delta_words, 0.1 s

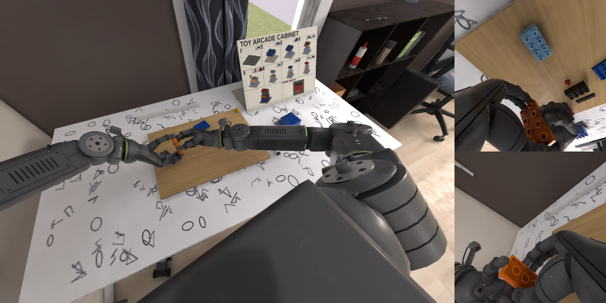R -158 427 333, -84 0 -55, -53 26 81, 28, tips 13 16 104, 19 56 106, 5 56 106, -9 36 47, -18 35 43. L -164 426 325, 84 0 55, -14 -97 22, 58, tips 13 -5 104, 20 -76 105, 5 -76 105, -8 -33 50, -18 -33 44. Base. Head -33 55. Camera 1279, 0 82 58, 100 0 0

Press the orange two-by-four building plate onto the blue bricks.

R right 0 open 4t500498500i500502500m500503500r500500500l500500500 L close 15t501476497i499512500m500512499r500499498l500499499
